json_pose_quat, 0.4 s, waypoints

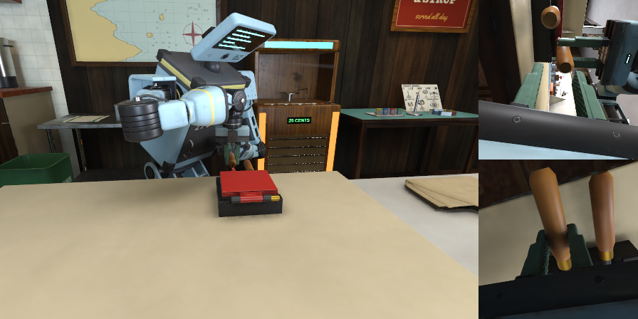R 367 -183 71, 0 -1 -100, 76 65 -1, 24. L 301 -109 59, 67 -74 0, -13 -12 98, 38. Base. Camera 901 -883 373, -55 77 -32, 81 59 0
{"right": {"position": [0.367, -0.183, 0.071], "rotation": [0.001, 0.418, 0.908, -0.004], "gripper": 0.024}, "left": {"position": [0.301, -0.109, 0.059], "rotation": [0.636, 0.679, 0.195, 0.312], "gripper": 0.038}, "base": [0.000, 0.000, 0.000]}

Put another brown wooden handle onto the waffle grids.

{"right": {"position": [0.367, -0.183, 0.062], "rotation": [0.001, 0.406, 0.914, -0.004], "gripper": 0.000}, "left": {"position": [0.301, -0.110, 0.059]}}
